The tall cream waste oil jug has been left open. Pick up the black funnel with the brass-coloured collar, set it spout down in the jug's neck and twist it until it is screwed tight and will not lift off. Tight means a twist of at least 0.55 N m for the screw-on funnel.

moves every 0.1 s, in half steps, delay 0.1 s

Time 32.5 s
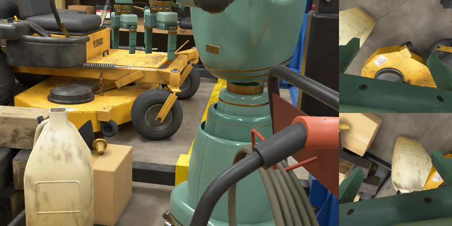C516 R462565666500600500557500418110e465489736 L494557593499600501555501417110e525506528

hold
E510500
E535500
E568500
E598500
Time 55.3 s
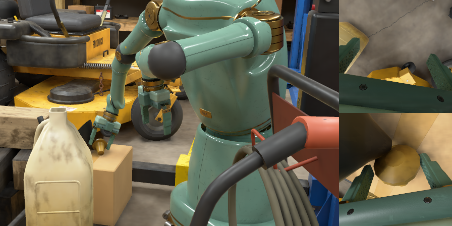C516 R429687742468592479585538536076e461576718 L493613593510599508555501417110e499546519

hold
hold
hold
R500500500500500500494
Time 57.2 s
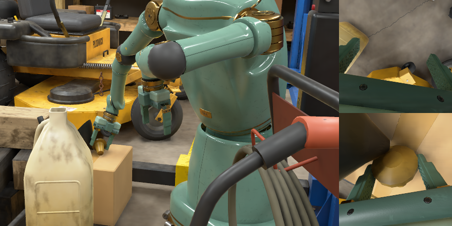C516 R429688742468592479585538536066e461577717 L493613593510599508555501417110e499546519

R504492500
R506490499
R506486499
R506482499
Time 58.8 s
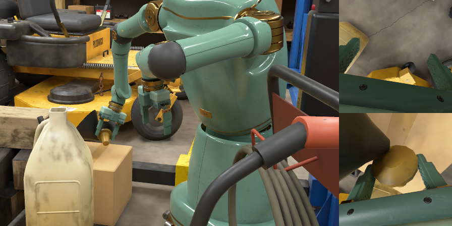C516 R436675740468592479585538536066e456557726 L493613593510599508555501417110e499546519

hold
R497490499e504492503 L500490500e496466505
R497476499498500501500e514476508 L500474500e497426511
R497460499e522460515 L502458499499500503500e504404516
R500448500499500503500e521448518 L503446501e510400518
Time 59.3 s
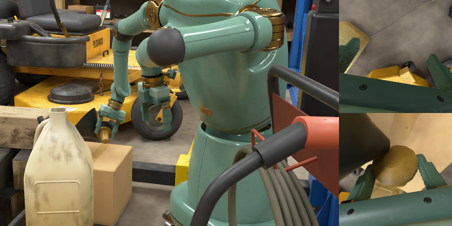C516 R435672739468592478585538536066e457555727 L493609593509599508555501417110e499538520

R500450500e518448516 L503448501500500500500e511412517
R500456500e517454514 L500456500e515428515
R500458500e517456511 L500458500e517434514
R502456499e518456513 L502458499e517432514
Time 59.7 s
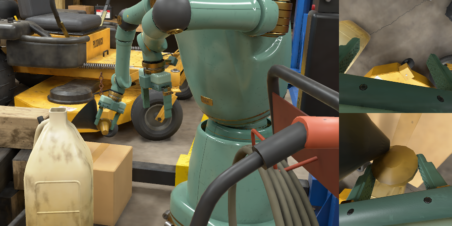C516 R435662739467592478585539536066e462544730 L493599593509599507555501417110e501519523

R503458501e518458513 L502460499e517436514
R501460502e518460513 L500462500e515440515
R503464501502500499500e520464512 L500464500e515444515
R504472503e524474510 L500472500502500499500e513450516
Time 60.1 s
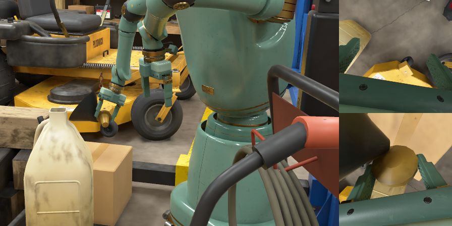C516 R435653739467592478585539536066e466535733 L493590593509599507555501417110e505505527

R504486503e519490506 Le508468514
Re511498503
hold
hold
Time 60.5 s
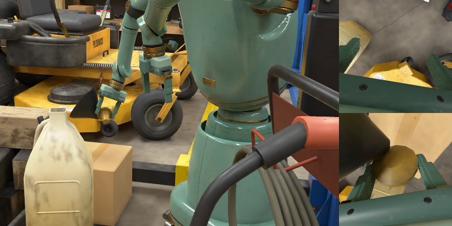C516 R436651740468592479585538536066e469532734 L493588593510599508555502417110e506498529

R500496500500500500500
hold
hold
Re510502506
hold
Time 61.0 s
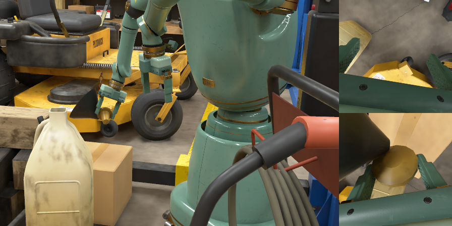C516 R436650740468592479585538536066e469532734 L493588593509599508555502417110e506498529

Re515502508
R496494497501500502500
R496486497504498503500
R492478493505496504500 L502500499
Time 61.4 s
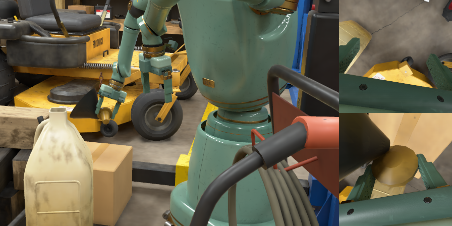C516 R435650739468592479585538536066e472532736 L493588593509599508555502417110e506498529

R491476491505494504500
R492476489505494504500
R491474487506494506500
R490472485506494506500e508476511
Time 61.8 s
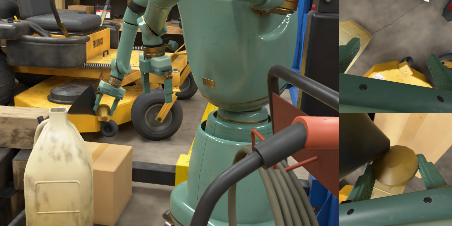C516 R433646738466592481582539541066e471526737 L493588593509599508555502417110e506498529

R488470482506494506500e508476511
R487470480507494508500
R486468478507492508500
R487466475507492508500
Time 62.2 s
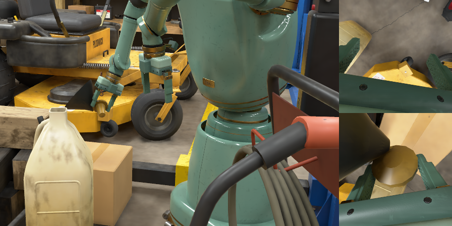C516 R431640734463591484579540547066e473521739 L493588593509599508555502417110e506498529

R486462474507492510500e616532530
R481458474506492511500e607540517
R480458472508492511500e580538504
R480462468510490510500e556530499
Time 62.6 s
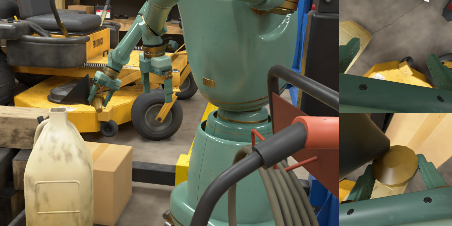C516 R428632729459590486573542554066e493525744 L494588593509599508555502417110e507498529

R484462466510490510500e541526496
R483460461508490511500e532518496
R483460461508492511500e528522494
R483460459509490509500e527530490
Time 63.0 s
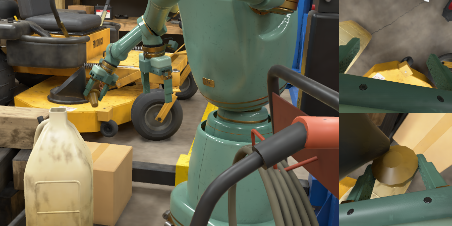C516 R424624721453588490566542562066e503530744 L493588593509599508555502417110e507497529

R482460455510490510500e519528489
R483460452510490510500e511522492
R483462452510490510500
R483464452510488510500
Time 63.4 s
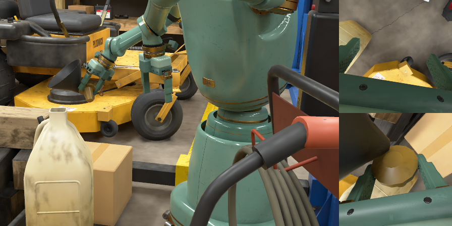C516 R421615712447585493558542570066e507536742 L493588593509599508555502417110e507497529

R485462447510488510500
R487462446510488510500
R487464446510490510500
R486466444511490512500
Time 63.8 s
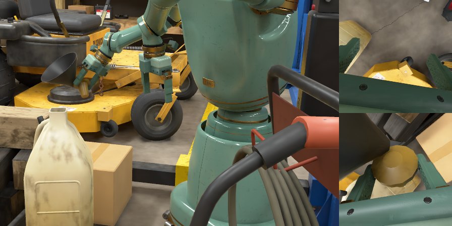C516 R417608701442581495549539578066e506539740 L493588593509599508555502417110e506498529

R486468441511488512500
R488468440510488510500
R488468440510488510500e474526485
R488468440508488511500
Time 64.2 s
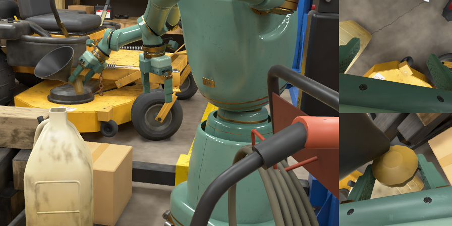C516 R414601688436576497539536585066e501544738 L493588593509599508555502417110e506498529

R490470439510488510500
R490474439510488510500
R492478443510490510500
R494480442510490510500
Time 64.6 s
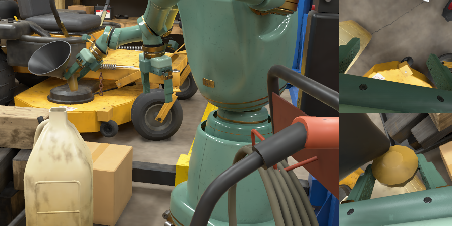C516 R411595676430571497529531590066e494550734 L493588593509599508555502417110e506498529

R495480444510488510500
R496482443510488510500
R495484444508490511500
R495486444507490510500
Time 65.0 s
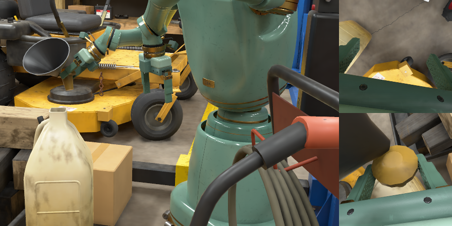C516 R410591663425566497519525595066e487556727 L493588593509599508555502417110e506498529

R497488445509488509500
R498488446509490509500
R499488448510490510500
R501492452507490510500
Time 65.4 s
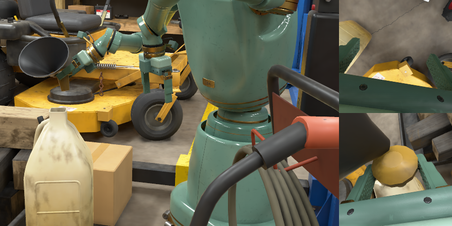C516 R409589651421561496511519598066e482563719 L493588593509599508555502417110e506498529

R502494453507490510500
R503496455507490510500
R503496460509492509500
R504500461508492507500
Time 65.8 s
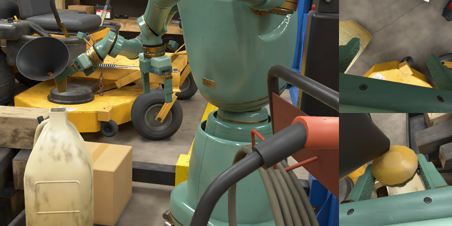C516 R409587641417556494502513599066e479568711 L493588593509599508555502417110e506498529

R503502464507492508500
R501502465507492508500
R501502465506492506500
R505504468506492506500
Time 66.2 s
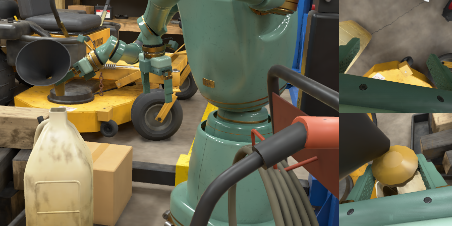C516 R409588633414551493496507600066e477571705 L493588593509599508555502417110e506498529

R505504472506494506500
R505502475506494506500
R504504478505494504500
R505504479505494504500
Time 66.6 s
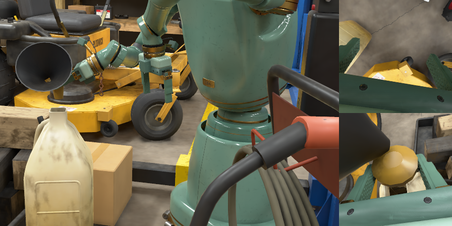C516 R410589627413548491491502600066e476573701 L493588593509599508555502417110e506498529

R506504481505496504500
R504502486
hold
hold
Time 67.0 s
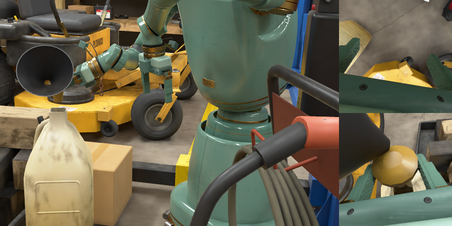C516 R410590623412546490488498599066e475574698 L493588593509599508555502417110e506498529

R503500501
R502504499
R502510499
R500514500
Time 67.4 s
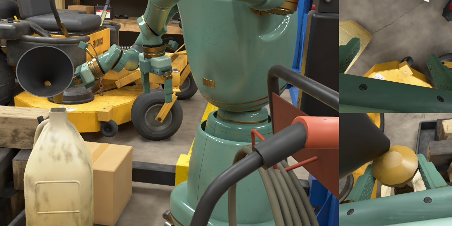C516 R411591622412546490488499599066e476574698 L493588593509599508555502417110e506498529

R501516502500498500500
R502518499
R502520499
R500522500
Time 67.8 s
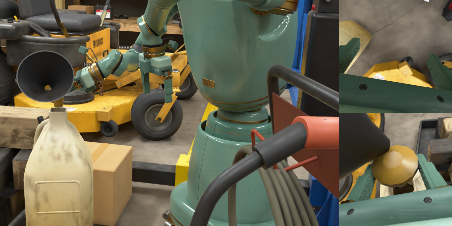C516 R411595622412546490487498599066e476574698 L493588593509599508555502417110e506498529

R500524500
R502524499
R503524501
R503526501500498500500
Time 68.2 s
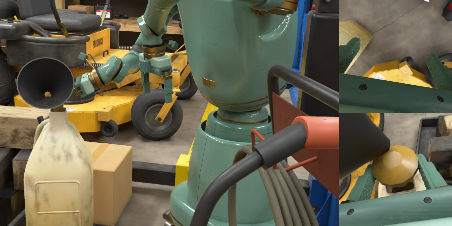C516 R411601622412546490488498599066e476574698 L493588593509599508555502417110e506498529

R502524499
R502522499
R500520500
R501520502
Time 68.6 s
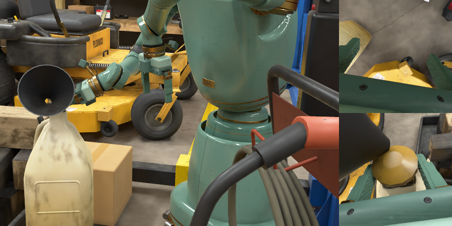C516 R411606622412546489487498599066e476574698 L493588593509599508555502417110e506498529

R503518501
R503516501
R500512500
R500508500
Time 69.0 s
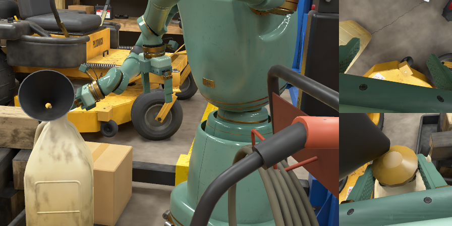C516 R411610622412545489487499599066e477574697 L493588593509599508555502417110e506498529

hold
hold
R501506502502506499500
R501506502501512497500
R501506502501516497500
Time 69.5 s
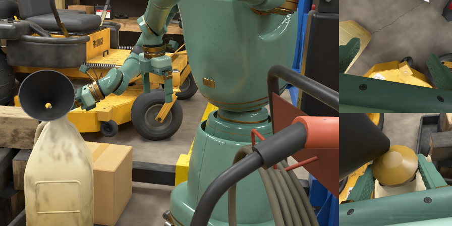C516 R411610622411545490488499599066e477575697 L494588593509599508555502417110e506498529

R501504502501516497500
R500504500501516497500
R502504499501514497500
R502504499501510497500
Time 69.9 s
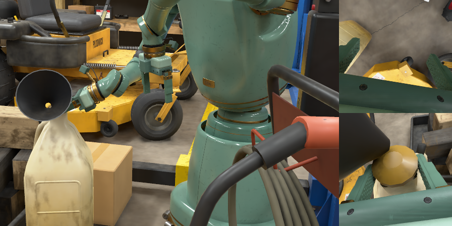C516 R411610622411545500500499600066e481578691 L494588593509599508555502417110e506498529

hold
hold
R500502500
R500498500502500499514
R501498502502500499507
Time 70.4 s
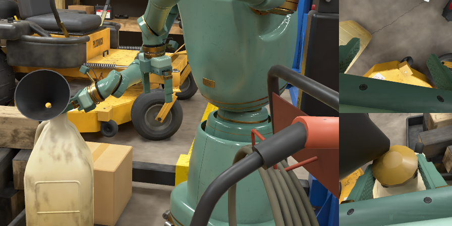C516 R411610622411545504504499600066e482579688 L494588593509599508555502417110e506498529

hold
hold
R500498500
hold
hold
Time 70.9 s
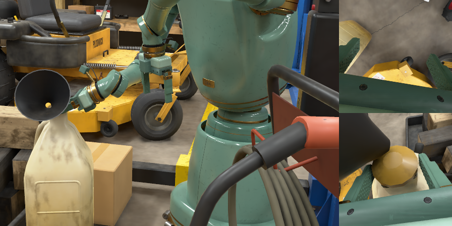C516 R411610622411546504504498600073e482579688 L493588593509599508555502417110e506498529

hold
R500500500497496499504
R502500499496490497507
R503498501497486495500
R503498501499484494500
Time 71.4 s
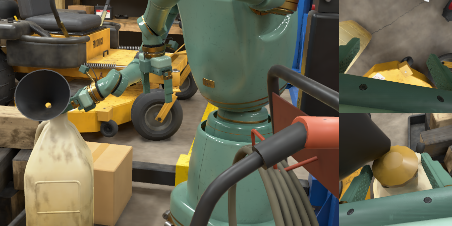C516 R411610622411547501501499600080e481579690 L493588593509599508555502417110e506498529

R501498502501482490500
R500496500501480490500
R502496499500478488500
R504498500501478486500
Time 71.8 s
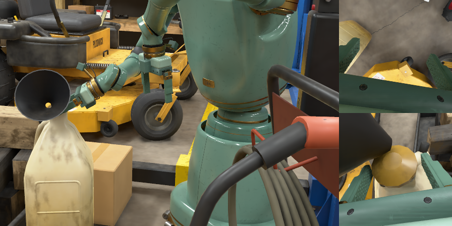C516 R411609622415552489487499599080e477574697 L493588593509599508555502417110e506498529

R503496501503478485500
R502496499505478484500
R502496499506478481500
R500496500507478480500
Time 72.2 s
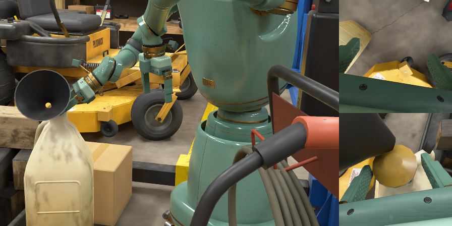C516 R411609622424561477471500596080e471568704 L493588593509599508555502417110e506498529

R501496502507478480500
R500496500508480482500
R500496500508482482500
R500496500510482481500
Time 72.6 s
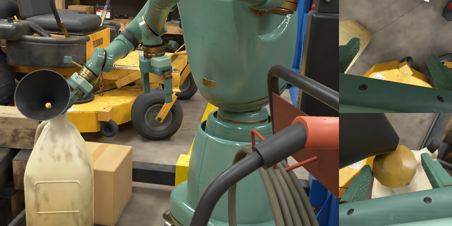C516 R411608622438573470456499590080e463560708 L493588593509599508555502417110e506498529

R501498502510486481500
R501498502510488481500
R500496500511488483500
R500496500512490484500
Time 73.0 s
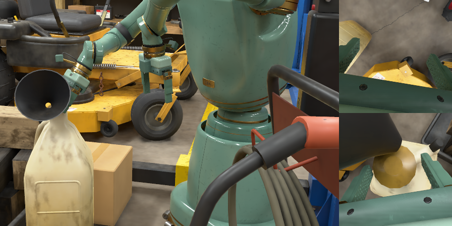C516 R411608622452583470446500584080e457555708 L493588593509599508555502417110e506498529

R500498500510494485500
R500498500508494486500
R500496500508496489500
R502496499507498492500
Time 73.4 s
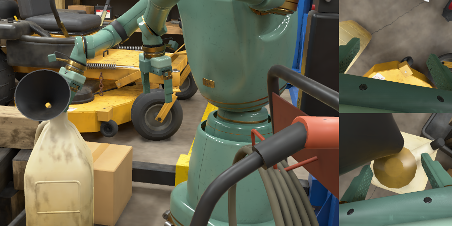C516 R411607622464589474441500581080e453553705 L493588593509599508555502417110e506498529

hold
R500500500501500497500
hold
R500498500
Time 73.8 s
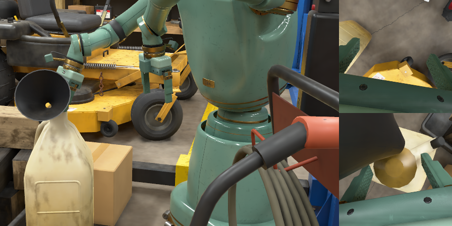C516 R411607622468592476441500580080e452553704 L493588593509599508555502417110e506498529

R502498499500500500494
R503500501
R504502500
hold
